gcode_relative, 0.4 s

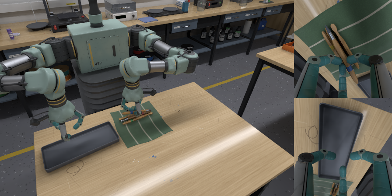R 430 -269 76, 0 1 -100, -97 26 0, 37, tips 0 -27 133, 23 13 133, -23 13 133. L 400 22 34, 0 0 -100, 100 1 0, 11, tips 0 18 132, 10 -6 132, -8 -6 132. Base. Camera 1013 -231 628, -70 37 -61, 47 88 0

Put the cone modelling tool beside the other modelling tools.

T2 G91 G1 X-6.4 Y0.8 Z-9.7 A0.0 B0.0 C1.4 S0.0
T2 M100 (index) -3.4 -1.4 -1.0
T2 M100 (middle) 0.6 -0.9 -0.7
